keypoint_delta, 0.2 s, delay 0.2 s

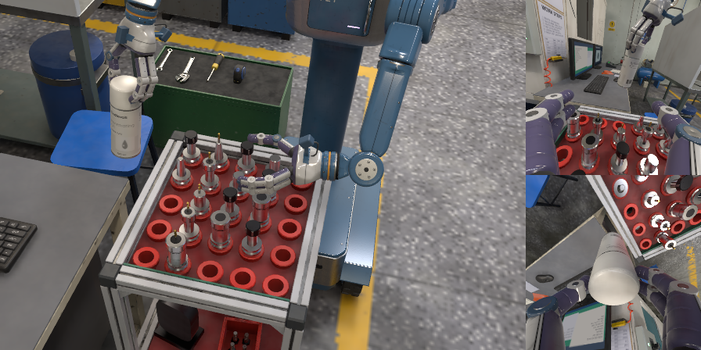R -242 701 942, -24 94 -25, 74 1 -67, 57, tips 0 -37 145, 12 37 146, -12 36 146. L 20 789 833, -99 9 14, 13 -9 99, 109, tips 0 64 146, 12 -63 147, -12 -63 147. Camera 1038, 4 70 71, 100 -6 0

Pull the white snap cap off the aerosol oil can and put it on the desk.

R585494459511501490490500510t500534489i500472493m500473493 L442516505514489513493467525t500497500i500503500m500503500
